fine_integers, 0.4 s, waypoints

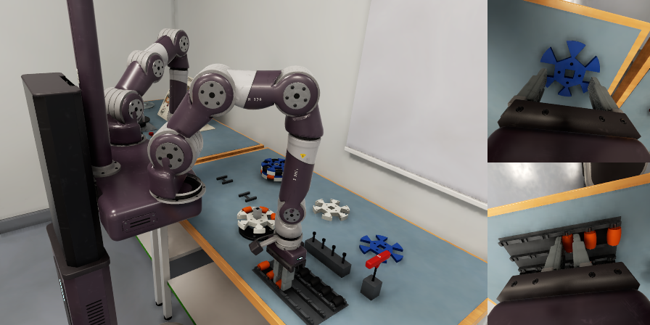R 265 -361 22, -1 0 -100, 1 100 0, 20. L 306 325 48, 0 0 -100, 1 100 0, 80. Base. Camera -246 -859 669, 54 73 -41, 81 -58 4
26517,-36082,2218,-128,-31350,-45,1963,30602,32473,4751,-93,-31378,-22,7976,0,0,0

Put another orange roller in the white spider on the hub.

26597,-36083,2755,-118,-31358,-17,4,30594,32475,4753,-93,-31376,-26,7976,-3,-3,1
